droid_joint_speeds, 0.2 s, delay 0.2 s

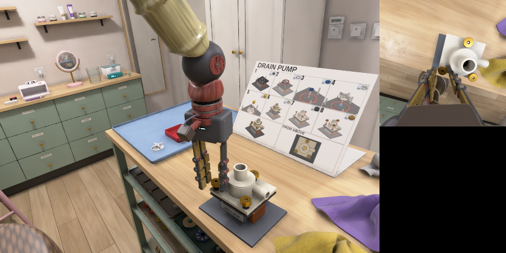R joints 4 8 35 102 1 35 -21, 522 -29 101, 1 0 -100, 30 -95 0, 35. Torso joints 255. Camera 209 -385 466, 54 73 -42, 77 -63 -11

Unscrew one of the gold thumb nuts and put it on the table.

[-0.03, 0.01, 0.00, -0.02, 0.03, 0.01, 2.24, 0.75, 0.000]
